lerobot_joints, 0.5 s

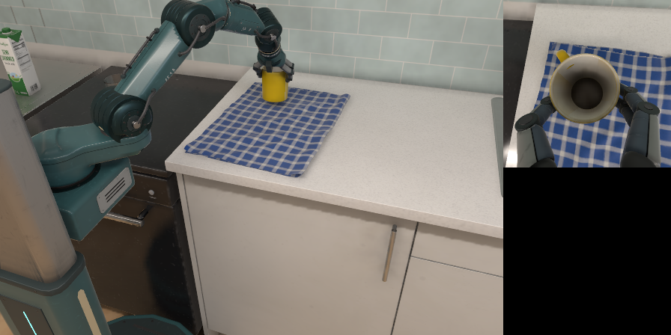R joints 49 -21 45 68 30 41 37, 648 -275 157, 56 8 -83, 14 -99 -1, 69, tips 0 -44 122, 10 41 123, -10 37 123. Torso joints 695. Camera -503 -665 699, 75 31 -58, 36 -93 -4
{"j1.pos": 48.6, "j2.pos": -21.4, "j3.pos": 45.0, "j4.pos": 68.5, "j5.pos": 29.8, "j6.pos": 41.5, "j7.pos": 37.0, "grip.pos": 65, "thumb_x.pos": 0.0, "thumb_y.pos": -44.2, "thumb_z.pos": 122.3, "index_x.pos": 9.7, "index_y.pos": 40.8, "index_z.pos": 123.2, "middle_x.pos": -9.7, "middle_y.pos": 37.1, "middle_z.pos": 122.6, "t1.pos": 694.5}

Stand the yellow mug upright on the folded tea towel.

{"j1.pos": 49.3, "j2.pos": -22.2, "j3.pos": 46.0, "j4.pos": 69.9, "j5.pos": 31.3, "j6.pos": 39.2, "j7.pos": 35.1, "grip.pos": 51, "thumb_x.pos": 0.0, "thumb_y.pos": -15.4, "thumb_z.pos": 118.6, "index_x.pos": 9.7, "index_y.pos": 16.8, "index_z.pos": 120.2, "middle_x.pos": -9.7, "middle_y.pos": 17.7, "middle_z.pos": 120.0, "t1.pos": 694.6}
